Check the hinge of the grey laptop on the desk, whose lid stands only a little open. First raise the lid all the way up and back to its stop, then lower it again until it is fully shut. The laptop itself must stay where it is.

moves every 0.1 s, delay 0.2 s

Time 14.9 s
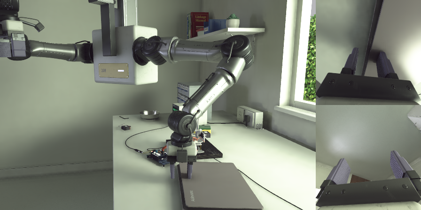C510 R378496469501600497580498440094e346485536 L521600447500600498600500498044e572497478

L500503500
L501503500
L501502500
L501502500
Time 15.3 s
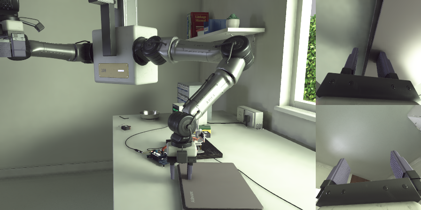C510 R378496469501600497580498440094e346485536 L521601447500600498600500498044e572498478

L500502500
L500502500
L500500500
hold
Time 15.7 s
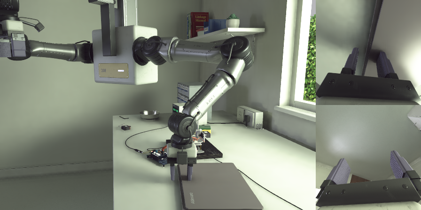C510 R378496469501600497580498440094e346485536 L521602447500600498600500498044e572498478

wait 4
L499489499500500500540
L498477499500500500540
L497465500499500500540
L495459501500500500540
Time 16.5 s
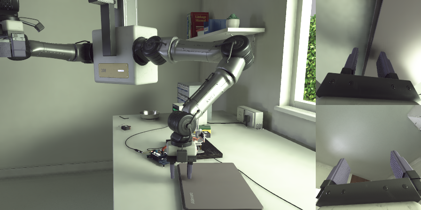C510 R378496470501600497580498440094e346485536 L520599447500600497600500498044e572497478

L490457501500500500540
L486459500500500500538
L485467499
L488477500
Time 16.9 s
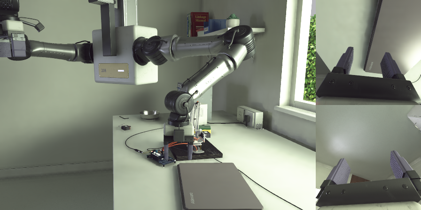C510 R378496469501600497580498440094e346485536 L517582448500600497600500498069e575488482

L493489500
hold
L499500500
hold
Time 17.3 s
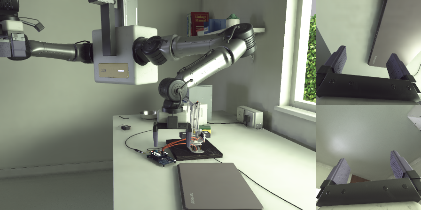C510 R378496469501600497580498440094e346485536 L513573448500600497600500498094e576486483

L500500500
hold
hold
hold
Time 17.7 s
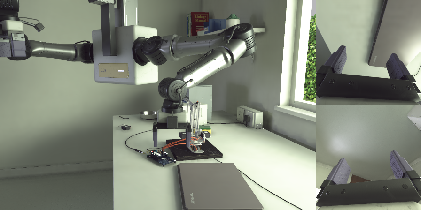C510 R378496469501600497580498440094e346485536 L513573448500600497600500498094e575486483

hold
hold
hold
hold
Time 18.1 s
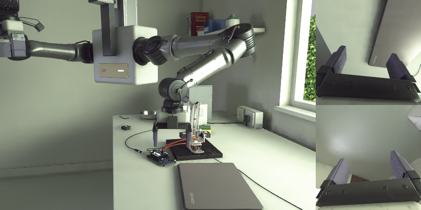C510 R378496469501600497580498440094e346485536 L513573448500600497600500498094e575486483

done
